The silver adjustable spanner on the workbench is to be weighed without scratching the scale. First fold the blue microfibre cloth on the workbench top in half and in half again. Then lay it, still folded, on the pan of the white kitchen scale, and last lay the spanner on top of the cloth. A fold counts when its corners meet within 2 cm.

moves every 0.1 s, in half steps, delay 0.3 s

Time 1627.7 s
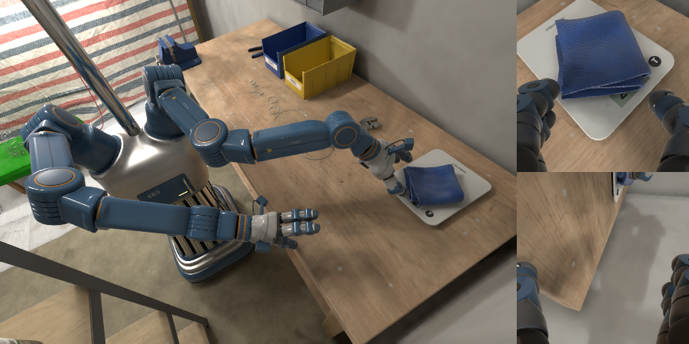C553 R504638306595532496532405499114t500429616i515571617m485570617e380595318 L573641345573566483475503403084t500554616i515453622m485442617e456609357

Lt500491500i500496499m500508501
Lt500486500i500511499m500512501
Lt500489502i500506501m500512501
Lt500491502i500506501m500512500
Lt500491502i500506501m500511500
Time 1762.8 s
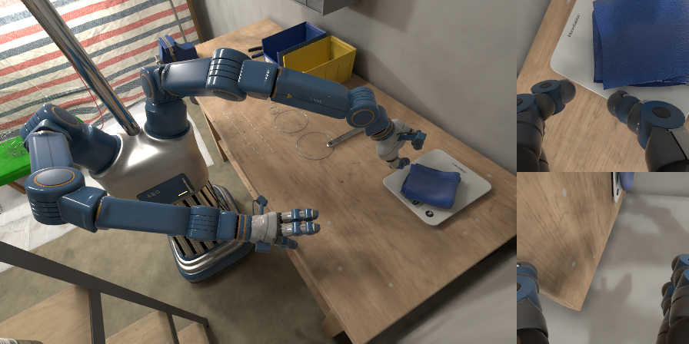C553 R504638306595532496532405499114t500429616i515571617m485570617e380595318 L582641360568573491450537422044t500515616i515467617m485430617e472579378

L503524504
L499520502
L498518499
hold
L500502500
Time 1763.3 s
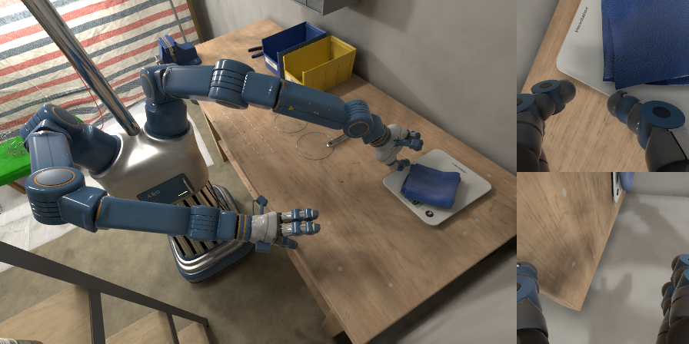C553 R504638306595532496532405499114t500429616i515571617m485570617e380595318 L584647362572569494452543423044t500515616i515467617m485430617e473583377

hold
Lt500501501
hold
L503500499t500501502
L505502498
L506504497502500501500t500502501
L506504497
L506502497t500504500
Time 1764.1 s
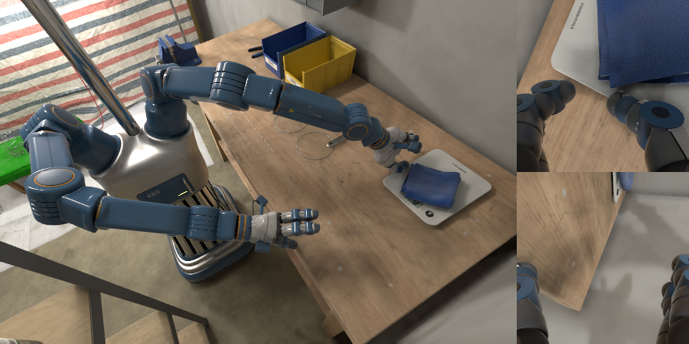C553 R504638306595532496532405499114t500429616i515571617m485570617e380595318 L584648362572569494452543423043t500515616i515467617m485430617e473585377

L507500499500498500500t500505501
L505498498t500506501
L504496497
L504494497
L503494499t500500501
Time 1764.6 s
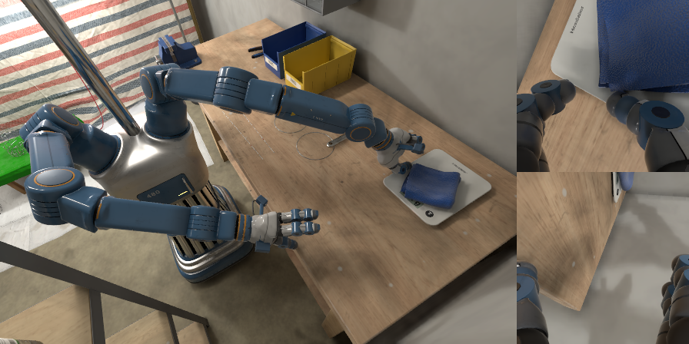C553 R504638306595532496532405499114t500429616i515571617m485570617e380595318 L586648361572569495453544423044t500516616i515467617m485430617e474588377

Lt500497500
hold
L500498500t500497499
hold
hold
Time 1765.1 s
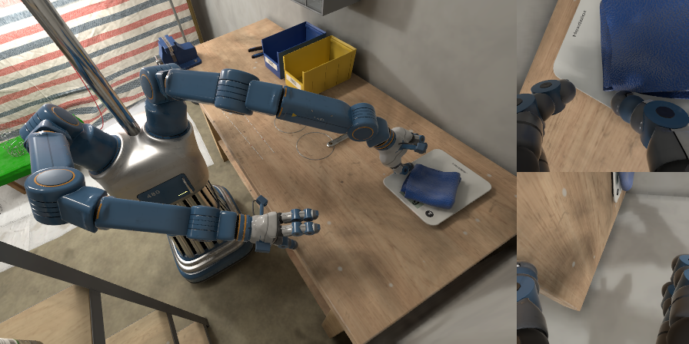C553 R504638306595532496532405499114t500429616i515571617m485570617e380595318 L586648360572569495453544423047t500518617i515467617m485430617e474588377

L502496501
L502492501
L500492500
L500492500
L500492500
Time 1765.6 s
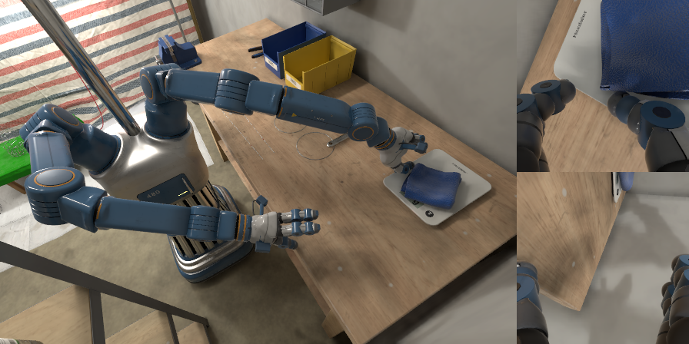C553 R504638306595532496532405499114t500429616i515571617m485570617e380595318 L587647360572569495453544423045t500516616i515467617m485430617e474588378

L502490501
L502490501
L502492501
hold
hold
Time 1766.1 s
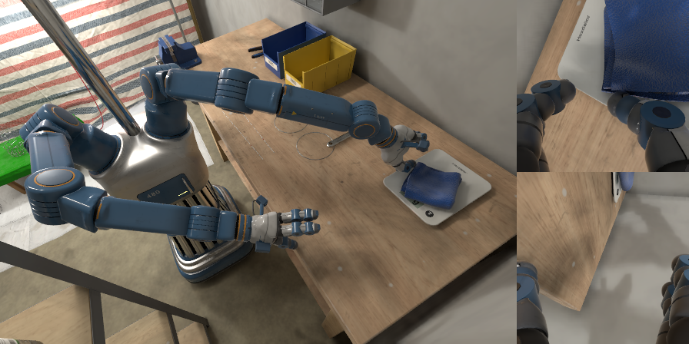C553 R504638306595532496532405499114t500429616i515571617m485570617e380595318 L587645360572569495453544423045t500516616i515467617m485430617e474588378

L499498502
hold
hold
hold
L503498504
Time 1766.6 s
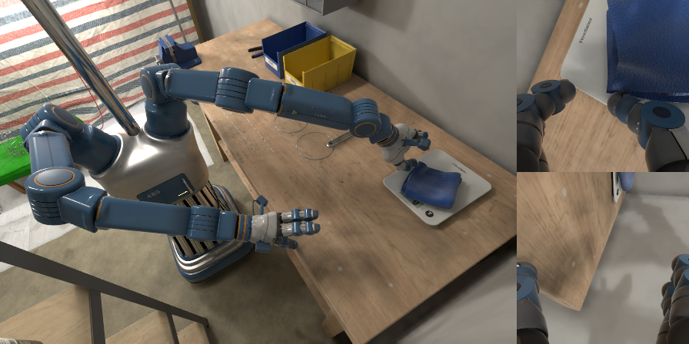C553 R504638306595532496532405499114t500429616i515571617m485570617e380595318 L587644360572569495453544423045t500516616i515467617m485430617e474588378

L504498505
L505500507
L505500507
L505498507
L505498507
hold
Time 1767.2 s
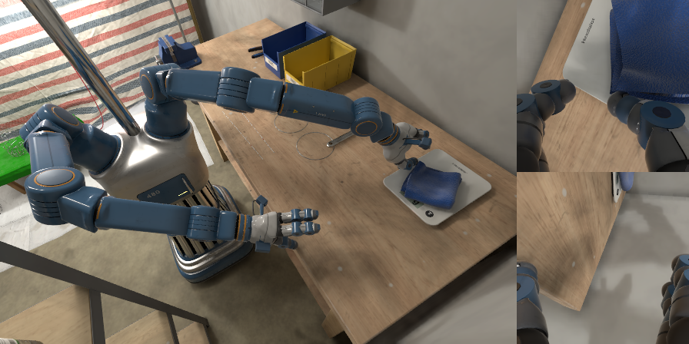C553 R504638306595532496532405499114t500429616i515571617m485570617e380595318 L588644361572569495453544423044t500516616i515467617m485430617e475588379

hold
hold
L498500499500506500500
L498500499500512500500
L499500497500520500500
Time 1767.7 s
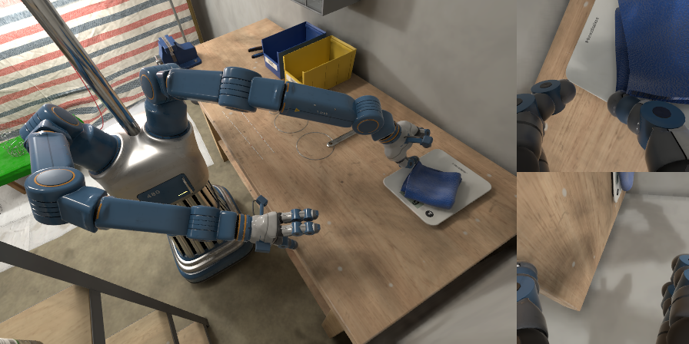C553 R504638306595532496532405499114t500429616i515571617m485570617e380595318 L589644362572569495453544423044t500516616i515467617m485430617e476589380

L500502496500526500500
L499502493498530499500
L499502493498532499500
L499500493500534500500
L500500491500536500500
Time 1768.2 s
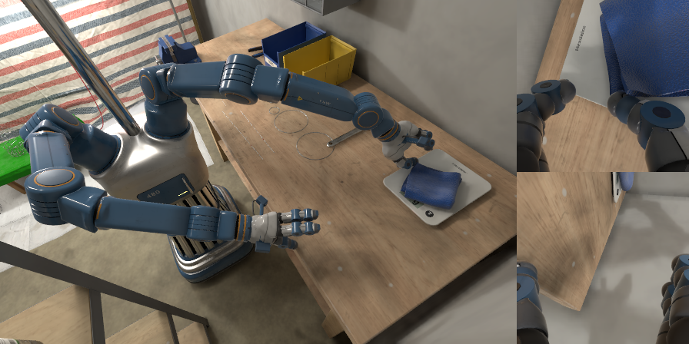C553 R504638306595532496532405499114t500429616i515571617m485570617e380595318 L589645361570569481439544434044t500516616i515467617m485430617e479584387

L500502491499536502500
L502502492498536499500
L502502492498532499500
L505496494500528500500
L505498496500522500500
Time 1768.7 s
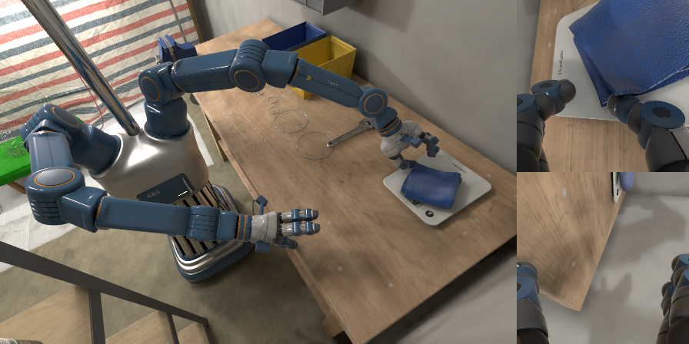C553 R504638306595532496532405499114t500429616i515571617m485570617e380595318 L589646358560569459421543458044t500516616i515467617m485430617e485585400

L503500499500514500500
hold
hold
hold
L500500500
